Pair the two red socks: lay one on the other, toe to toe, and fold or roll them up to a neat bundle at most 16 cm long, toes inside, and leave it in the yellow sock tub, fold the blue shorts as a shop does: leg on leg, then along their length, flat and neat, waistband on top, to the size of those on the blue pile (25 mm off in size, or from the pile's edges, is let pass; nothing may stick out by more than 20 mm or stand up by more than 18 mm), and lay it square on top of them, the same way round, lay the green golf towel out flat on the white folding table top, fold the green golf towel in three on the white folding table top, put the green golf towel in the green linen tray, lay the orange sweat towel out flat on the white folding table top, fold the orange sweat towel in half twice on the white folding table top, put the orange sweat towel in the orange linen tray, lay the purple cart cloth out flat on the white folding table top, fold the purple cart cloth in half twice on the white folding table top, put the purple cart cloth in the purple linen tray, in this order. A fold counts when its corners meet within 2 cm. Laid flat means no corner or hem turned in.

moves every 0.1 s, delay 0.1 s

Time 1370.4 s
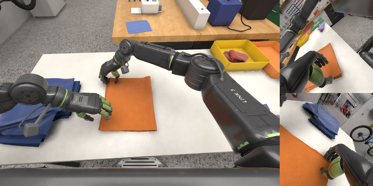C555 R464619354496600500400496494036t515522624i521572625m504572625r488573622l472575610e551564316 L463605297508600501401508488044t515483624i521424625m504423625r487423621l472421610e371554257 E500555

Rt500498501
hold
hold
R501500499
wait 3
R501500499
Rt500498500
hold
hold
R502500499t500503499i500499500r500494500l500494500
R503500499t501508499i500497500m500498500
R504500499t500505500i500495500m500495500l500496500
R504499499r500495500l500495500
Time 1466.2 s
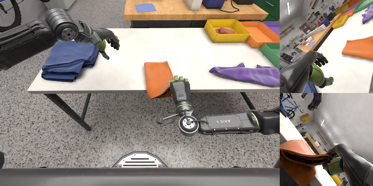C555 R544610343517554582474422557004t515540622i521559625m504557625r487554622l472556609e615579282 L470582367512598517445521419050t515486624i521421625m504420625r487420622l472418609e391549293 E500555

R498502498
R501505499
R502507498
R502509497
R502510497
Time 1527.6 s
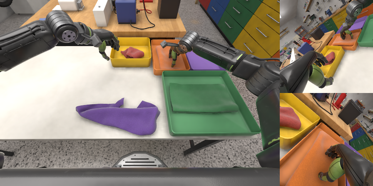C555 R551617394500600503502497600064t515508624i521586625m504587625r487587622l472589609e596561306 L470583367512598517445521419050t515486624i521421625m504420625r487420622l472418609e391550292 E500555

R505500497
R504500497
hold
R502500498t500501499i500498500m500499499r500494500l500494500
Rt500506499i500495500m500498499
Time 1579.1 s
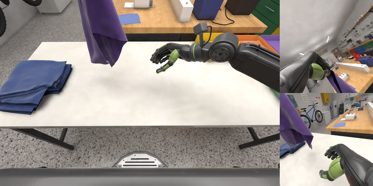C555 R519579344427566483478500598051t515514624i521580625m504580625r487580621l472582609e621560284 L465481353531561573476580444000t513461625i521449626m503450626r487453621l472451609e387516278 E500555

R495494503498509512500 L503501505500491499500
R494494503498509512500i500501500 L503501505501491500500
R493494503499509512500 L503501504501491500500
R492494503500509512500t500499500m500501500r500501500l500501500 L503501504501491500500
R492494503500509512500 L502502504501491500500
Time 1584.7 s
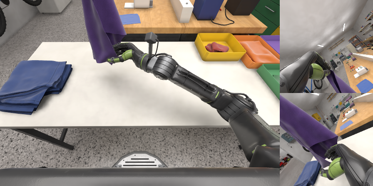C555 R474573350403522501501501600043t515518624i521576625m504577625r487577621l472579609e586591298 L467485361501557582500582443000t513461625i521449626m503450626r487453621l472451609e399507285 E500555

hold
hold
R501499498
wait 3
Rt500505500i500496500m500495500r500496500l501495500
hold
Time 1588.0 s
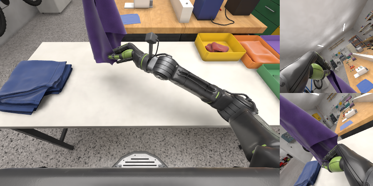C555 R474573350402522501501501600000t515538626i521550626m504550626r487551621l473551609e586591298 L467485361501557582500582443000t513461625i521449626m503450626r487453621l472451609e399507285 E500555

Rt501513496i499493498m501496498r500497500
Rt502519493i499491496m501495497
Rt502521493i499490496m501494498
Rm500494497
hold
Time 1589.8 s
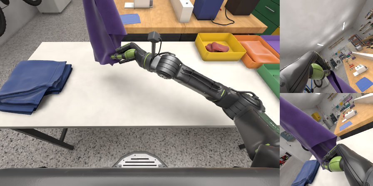C555 R478573349404527500500500600000t515540625i523550626m503549626r487547622l473549609e591587298 L467487360500560580500580440000t513461625i521449626m503450626r487453621l472451609e399507285 E500555

R536494494502500486500 L493519489490500500500
R538493494502500485500 L493520488490500500500
R537493493502500485500 L494521488490500500500
R536492493502500484500 L495520488489500500500e494501494
R534491493502500484500 L496520487489500500500
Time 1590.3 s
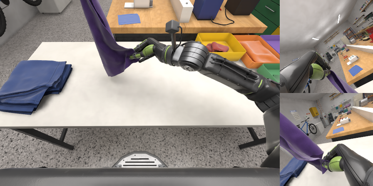C555 R497571347414550503501496600000t515540625i523550626m503549626r487547621l473549609e607571295 L463498354500573569500569427000t513461625i521449626m503449626r487453621l472451609e394510283 E500555

R532490492501501484500 L495519487490499500500
R531489492501501484500e516472490 L496519489490500500500
R531488492502501484500 L496519490490500501500
R531485491502501484500 L496520490490500501500
R529483490501501484500 L497520489489500500500
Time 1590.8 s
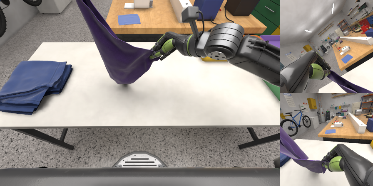C555 R516568343433574506501492600000t516541625i523550626m503549626r487547622l473549609e617557289 L460511348500584554500554416000t513461625i521449626m503449626r487453621l472451609e392511281 E500555

R527481489501501484500 L498518489489500500500
R525480489501501485500 L498517488490500500500
R523479489501501485500 L499518487491500500500
R520478489501501484500 L499518487491500500500
R518478488501501484500 L499518487491500500500
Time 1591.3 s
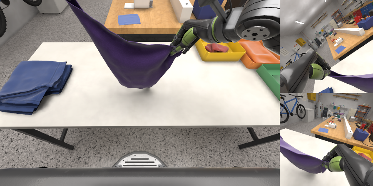C555 R532558338457590509500490599000t515541625i523550626m503549626r487547621l473549609e621546286 L459522341500593536500536407000t513461625i521449626m503449626r487453621l472451609e390513281 E500555

R516477487502502484500 L499518485491500500500
R514474486502502484500 L500519483492500500500
R511472486501502484500e490472505 L501518483492500500500e498501496
R509474487501502486500 L501516484493500500500
R507477488501501488500 L500512486494500500500
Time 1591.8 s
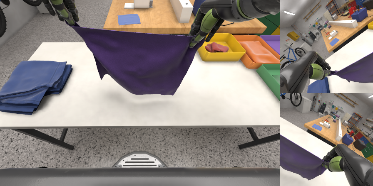C555 R541545331486598513500487599000t515541625i523550626m503549626r487547621l473549609e617532287 L459533333500598521500521402000t513461625i521449626m503449626r487453621l472451609e389515280 E500555

R504482491501501491500 L500509490496500500500
R503488494500501494500e495485499 L500506494498500500500
R502493496e499490497 L500503496
hold
hold
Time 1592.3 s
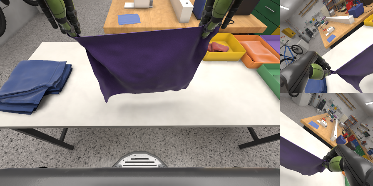C555 R544537327501599514500486599000t516541625i523551626m503549626r487547622l473549609e614523288 L460537328500599515500515401000t513461625i521449626m503449626r487453621l472451609e388515279 E500555

hold
hold
hold
hold
hold
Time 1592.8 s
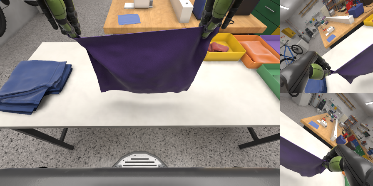C555 R544537327501599514500486599000t516541625i523551626m503549626r487547622l473549609e614523288 L460538328500599515500515401000t513461625i521449626m503449626r487453621l472451609e388515279 E500555

hold
hold
hold
hold
hold
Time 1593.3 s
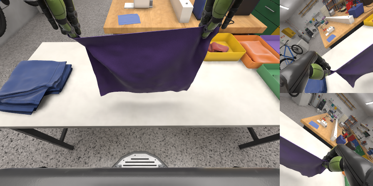C555 R544537327501599514500486599000t516541625i523551626m503549626r487547622l473549609e614523288 L460538328500599515500515401000t513461625i521449626m503449626r487453621l472451609e388515279 E500555

hold
hold
hold
hold
hold
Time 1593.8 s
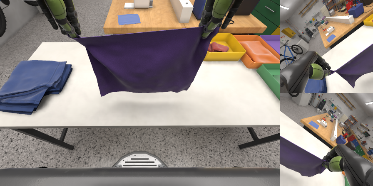C555 R544537327501599514500486599000t516541625i523551626m503549626r487547622l473549609e614523288 L460538328500599515500515401000t513461625i521449626m503449626r487453621l472451609e388515279 E500555

hold
hold
hold
hold
hold
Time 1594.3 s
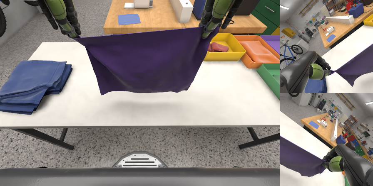C555 R544537327501599514500486599000t516541625i523551626m503549626r487547622l473549609e614523288 L460538328500599515500515401000t513461625i521449626m503449626r487453621l472451609e388515279 E500555

hold
hold
hold
hold
hold
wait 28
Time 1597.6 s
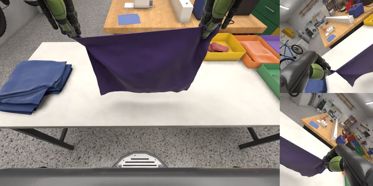C555 R544537327501599514500486599000t516541625i523551626m503549626r487547622l473549609e614523288 L460538328500599515500515401000t513461625i521449626m503449626r487453621l472451609e388515279 E500555

hold
hold
hold
hold
hold
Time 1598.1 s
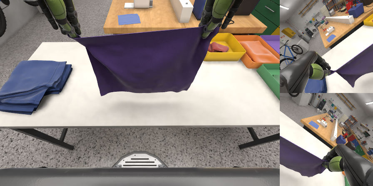C555 R544537327501599514500486599000t516541625i523551626m503549626r487547622l473549609e614523288 L460538328500599515500515401000t513461625i521449626m503449626r487453621l472451609e388515279 E500555

hold
hold
hold
hold
hold
hold
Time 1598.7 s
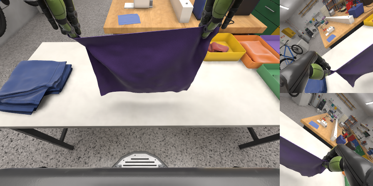C555 R544537327501599514500486599000t516541625i523551626m503549626r487547622l473549609e614523288 L460538328500599515500515401000t513461625i521449626m503449626r487453621l472451609e388515279 E500555

hold
hold
hold
hold
hold
hold
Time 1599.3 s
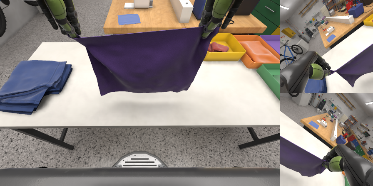C555 R544537327501599514500486599000t516541625i523551626m503549626r487547621l473549609e614523288 L460538328500599515500515401000t513461625i521449626m503449626r487453621l472451609e388515279 E500555

hold
hold
hold
R501500507 L499498506
R500500515 L499498513
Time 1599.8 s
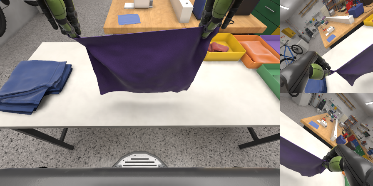C555 R544537328501599514500486599000t516541625i523551626m503549626r487547621l473549609e614523288 L460537328500599515500515401000t513461625i521449626m503449626r487453621l472451609e388516279 E500555

R500501523501500501500 L499499521
R501501529 L499499528
R501501534 L499500533
R500501536502500500500 L499500535501500501500
R500501537 L499499535502500501500
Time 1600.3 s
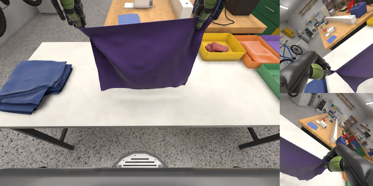C555 R544537342500599515500485599000t516541625i523551626m503549626r487547621l473549609e611525292 L460538342500599514500514401000t513461625i521449626m503449626r487453621l472451609e391517284 E500555

R501501537e493503508 L500499534e510500511
R501501536502501501500e492502508 L500499534e510500511
R501501536e491503509 L499498534502500500500e511501512
R500502536502500501500 L499499535
R501503536 L499499535502500500500
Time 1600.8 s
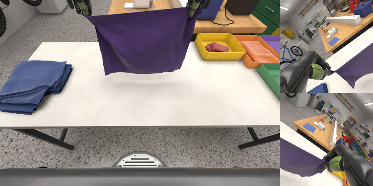C555 R544538364500599517500483599000t516541625i523551626m503549626r487547621l473549609e605527298 L460538363500599516500516401000t513461625i521449626m503449626r487453621l472451609e398518292 E500555

R501503536502500500500 L499501535
R500503536 L499501534502500501500
R500505536 L499503534
R501507536502500501500 L499504534502500500500e516503513
R502509535 L499506534e517503512
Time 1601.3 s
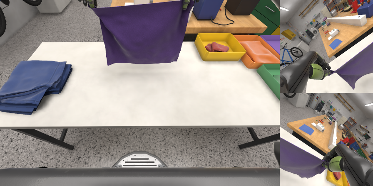C555 R543540382500598518500482598000t516541625i523551626m503549626r487547621l473549609e598528303 L460539380500599517500517401000t513461625i521449626m503449626r487453621l472451609e405519298 E500555

R502510535502500500500 L500507534503500500500
R502510535503500500500 L500509534
R501510535e479503511 L499509533
R501511531e478502510 L499508529502500501500
R501509526502501500500 L499507525
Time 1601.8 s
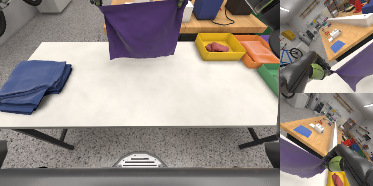C555 R544546401500598520500480598000t516541625i523551626m503549626r487547621l473549609e588530309 L460544398500598519500519402000t513461625i521449626m503449626r487453621l472451609e415522305 E500555

R501507519 L499505518
R501504512 L499502511
R501502505 L499501505
hold
hold
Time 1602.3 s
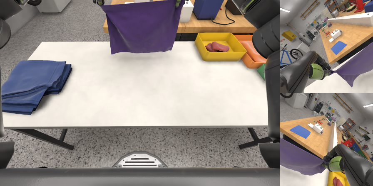C555 R544548408500598521501479598000t516541625i523551626m503549626r487547621l473549609e580531311 L460546406500598520499520402000t513461625i521449626m503449626r487453621l472451609e422524308 E500555

hold
hold
R501499499
hold
hold
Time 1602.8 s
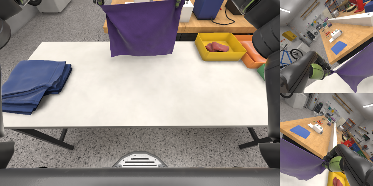C555 R544548409500598521501479598000t516541625i523551626m503549626r487547621l473549609e581531311 L460546406500598520500520402000t513461625i521449626m503449626r487453621l472451609e422524308 E500555

hold
hold
hold
hold
hold
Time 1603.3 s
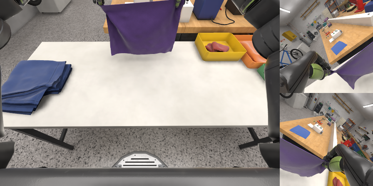C555 R544548409500598521501479598000t516541625i523551626m503549626r487547621l473549609e581531311 L460546406500598520500520402000t513461625i521449626m503449626r487453621l472451609e422524308 E500555

hold
hold
hold
hold
hold
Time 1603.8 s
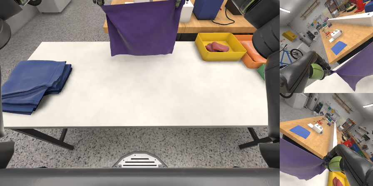C555 R544548409500598521501479598000t516541625i523551626m503549626r487547621l473549609e581531311 L460546406500598520500520402000t513461625i521449626m503449626r487453621l472451609e422524308 E500555

hold
hold
hold
hold
hold
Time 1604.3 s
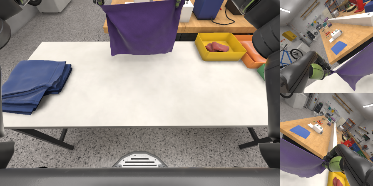C555 R544548409500598521501479598000t516541625i523551626m503549626r487547621l473549609e581531311 L460546406500598520500520402000t513461625i521449626m503449626r487453621l472451609e422524308 E500555

hold
hold
hold
hold
hold
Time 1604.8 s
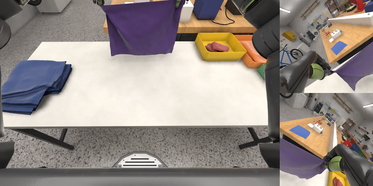C555 R544548409500598521501479598000t516541625i523551626m503549626r487547621l473549609e581531311 L460546406500598520500520402000t513461625i521449626m503449626r487453621l472451609e422524308 E500555

hold
hold
hold
hold
hold
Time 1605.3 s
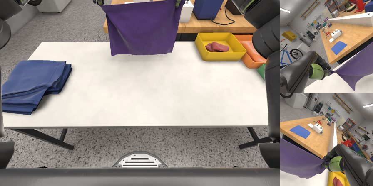C555 R544548409500598521501479598000t516541625i523551626m503549626r487547621l473549609e581531311 L460546406500598520500520402000t513461625i521449626m503449626r487453621l472451609e422524308 E500555

hold
hold
hold
hold
hold
hold
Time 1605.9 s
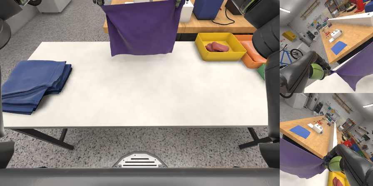C555 R544548409500598521501479598000t516541625i523551626m503549626r487547621l473549609e581531311 L460546406500598520500520402000t513461625i521449626m503449626r487453621l472451609e422524308 E500555

hold
hold
R499506499 L500505498
R498513498499500500500 L502511498
R497520497 L502517498500500499500
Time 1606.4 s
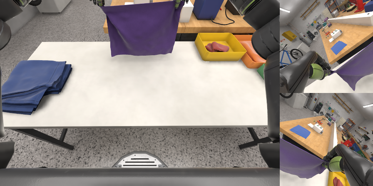C555 R543550409500598521501479598000t516541625i523551626m503549626r487547621l473549609e581532312 L460548406500598520500520402000t513461625i521449626m503449626r487453621l472451609e421525309 E500555

R497523495498499500500 L503520496
R498523488498499500500 L503522488499500500500e489507498
R499521480498500500500 L502521479498500500500e483504494
R500518474498500500500 L501518473498500500500
R499515472498500500500 L500516470498500500500
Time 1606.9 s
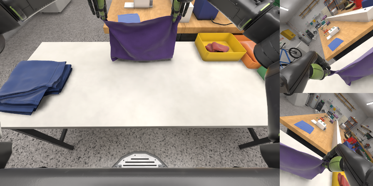C555 R542563402500598518500482598000t516541625i523551626m503549626r487547621l473549609e587538310 L461560400500598519500519402000t513461625i521449626m503449626r487453621l472451609e415529307 E500555

R499514471497500500500 L500514469497500500500
R500514470e518505491 L500513470
R500514471498500500500 L500514470498500500500
R500514471 L500514470498501500500e485503491
R500515471 L500515471498501500500e486502491
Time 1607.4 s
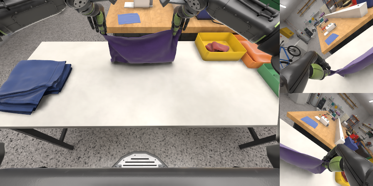C555 R542571387500599515500485599000t516541625i523551626m503549626r487547621l473549609e598542306 L461568384500599515500515401000t513461625i521449626m503449626r487453621l472451609e404531302 E500555

R501517472501500500500 L500517472498500500500
R500519473 L500519473498500500500
R500519473501500500500 L500518473498500500500
R500519474501500500500 L500520473498500500500
R499520474 L501521473498500500500
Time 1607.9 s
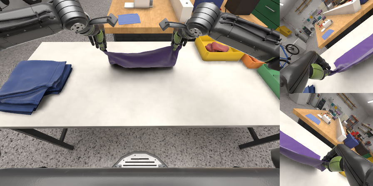C555 R542581373500599517500483599000t516541625i523551626m503549626r487547621l473549609e607547300 L461578369500599513500513401000t513461625i521449626m503449626r487453621l472451609e396535297 E500555

R499521475 L500521474
R500520476 L500521475498500500500e493506494
R500520476e508507492 L500522476e494506495
R500520477499500500500 L500522477499500500500e493509495
R500520477 L499523477498500500500e493510495
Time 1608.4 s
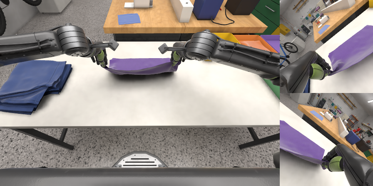C555 R542593360500599517500483599000t516541625i523551626m503549626r487547621l473549609e612553295 L461591355500599510500510401000t513461625i521449626m503449626r487453621l472451609e392539293 E500555

R500521477498500500500 L500524477e495511496
R500520477498499500500 L500523476499500500500e496511496
R501520477498500500500 L500523475498500500500e496511496
R500519476498500500500 L500521475e495511496
R500521474 L500521475499500500500e495511496
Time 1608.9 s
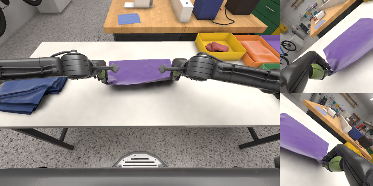C555 R542604347500599514500486599000t516541625i523551626m503549626r487547621l473549609e615557291 L461604343500600507500507400000t513461625i521449626m503449626r487453621l472451609e389544291 E500555

R500520475499500500500e503506495 L500520475499500500500e497510496
R500522476e503511494 L500522475e498512497
R500517482499500500500 L500519480499500500500
R500515487498500500500 L500518485498500500500
R500511492 L500514490
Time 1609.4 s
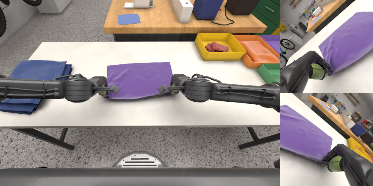C555 R542616336500599512500488599000t516541625i523551626m503549626r487547621l473549609e617563288 L461615331500600506500506400000t513461625i521449626m503449626r487453621l472451609e387551289 E500555

R500507495499500500500 L500509494499500500500
R500503497 L500504497
hold
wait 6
R499499498t501516494i497490496m501496498r500501500 L499500500t504484494i499510496m501504497r500499500
R499499497t500509497i498495498m501500499r500504500l499503500 L499499502t503491497i499504498m501500499r500496500l500496500
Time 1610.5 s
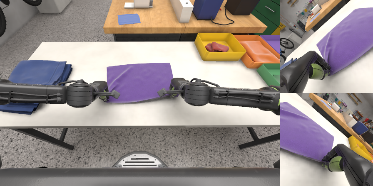C555 R542619334500599510500490599000t515541625i523551626m503549626r487547621l473549609e617565287 L461619329500600504500504400000t513461625i521449626m503449626r487453621l472451609e387554289 E500555

R500500496499500500500t500495499i499510501m501511500r500510500l499510500 L499499503t502503499i499494499m501492499r500486501l499489501
R500500495t500498499i499504500m500506500r500508500l500506500 L500499504t502503500i499495500m500495500r500492500l500492500
R500500493499500500500t500484499i499516499m500516500r500512500l500516500 L500499504501500500500t502514499i499485499m500486499r500484501l500486500
R500500493t500494500i499505499m500504500r500505500l500506500 L499498504t501507500i500492500m500495500r500495500l501495499
R500500493499500500500t500485500i499514499m500513500r500510500l500513500 L499498505t500514500i500486500m500487500r500490500l500488500
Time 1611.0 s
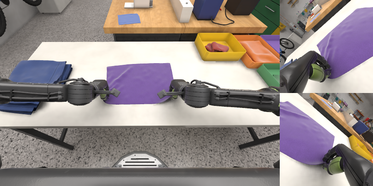C555 R542619332500600509500491600012t515534624i521561626m504561625r487559621l472561610e617565287 L461619331500600505500505400013t515467624i521439625m504439625r487439622l472438610e387554289 E500555

R500500493t500496500i500503500m500504500l501505500 L499498505t500504500i500496500m500496500l501494500
R500500494499500500500t500486500i500514500m500514500r500515500l501513500 L499499504t500511500i500490500m500489500r500488500l500487500
R500500495t500496500i500503500m500504500r500507500l500505500 L500499503t500504500i500497500m500496500r500494500l501494500
R500499496t500489500i500510500m500511500r500512500l500512500 L500499502501500500500t500508500i500492500m500492500r500492500l500491500
R500499497i500506500 L500499502
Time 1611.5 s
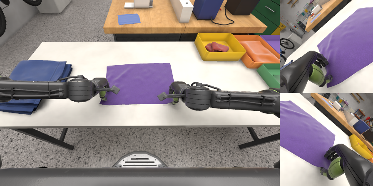C555 R542620329500600508500492600037t515521624i521573625m504573626r487573621l472574610e618566286 L460619334500600505500505400036t515479624i521428625m504428625r487427622l473425610e387553289 E500555

R500499498
hold
hold
hold
R500494501 L500500499499500500500
R500489503 L500500499498500500500
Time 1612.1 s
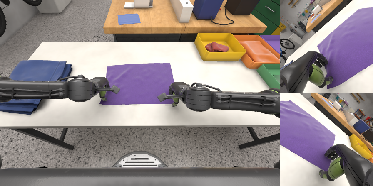C555 R542620328500600508500492600050t515514624i521579626m504580626r487580621l473582610e618566286 L460619334500600506500506400045t515483624i521423625m504423625r487423622l472421610e387554289 E500555

R500487503499500500500 L499500500498500500500
R500487503 L499500500498500500500
R500487503 L499500499498500500500
R500489503 L499500499498500500500
R500493501
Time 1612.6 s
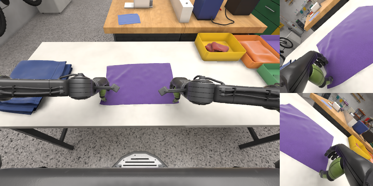C555 R542613330500600507500493600050t515514624i521579626m504580626r487580621l473582610e618562287 L460620334500600501500501400045t515483624i521423625m504423625r487423622l472421610e387553289 E500555

R500497500
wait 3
L500500499
hold
L500501499
Lt500502500i500498500m500498500r500498500l500498500
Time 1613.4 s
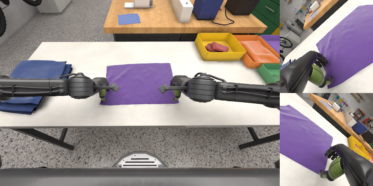C555 R542612331500600507500493600050t515514624i521579626m504580626r487580621l473582610e618562287 L460620334500600500500500400045t515483624i521423625m504423625r487423622l472421610e387553289 E500555

L500501498
L500501497t500504500i500497500m500496500r500496500l500497500
L500501496
Lt500504500i500496500m500496500r500496500l500496500
L500500497
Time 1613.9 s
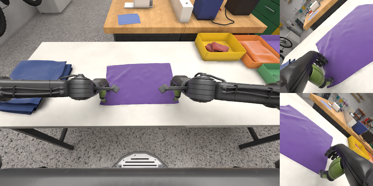C555 R542612331500600507500493600050t515514624i521579626m504580626r487580621l473582610e618562287 L460621334500600500500500400051t515486624i521420625m504420625r487420622l472418610e387554289 E500555

L500500497t500504500i500496500m500496500r500496500l500496500
L500501497
L500501497t500504500i500496500m500496500r500496500l501497500
L500501496t500504500m500496500
L500501496t501506500i500496500m500494500r500496500l500497499
